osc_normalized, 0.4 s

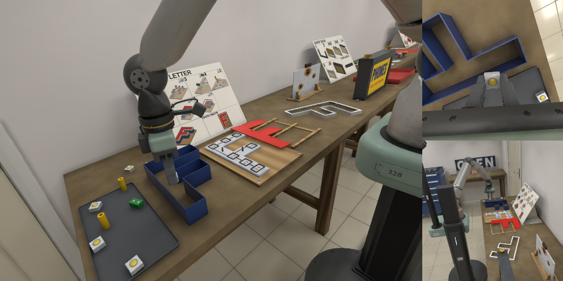R 466 -347 878, 0 0 -100, 37 93 0, 23. Camera 608 34 1148, -51 -73 -44, -78 62 -12

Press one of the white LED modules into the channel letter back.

[-0.530, 0.021, -0.007, -0.009, 0.000, 0.244, 0.73]
